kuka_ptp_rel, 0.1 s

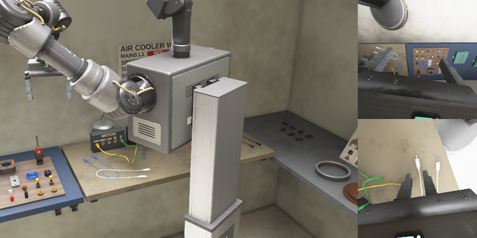R joints 77 21 -114 114 -71 -20 136, 373 -171 85, -5 -5 -100, -72 69 0, 26. L joints 154 45 -121 134 -73 43 133, 359 302 505, 0 0 -100, 64 77 0, 110. Torso joints 863. Base. Camera -736 1063 969, 55 -74 -39, -80 -60 2

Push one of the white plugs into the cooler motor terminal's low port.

R: PTP_REL {A1 -0.84, A2 0.05, A3 -0.19, A4 -0.53, A5 0.39, A6 -0.73, A7 -0.01}
L: PTP_REL {A1 -0.03, A2 -0.07, A3 0.02, A4 -0.04, A5 0.02, A6 0.01, A7 0.02}
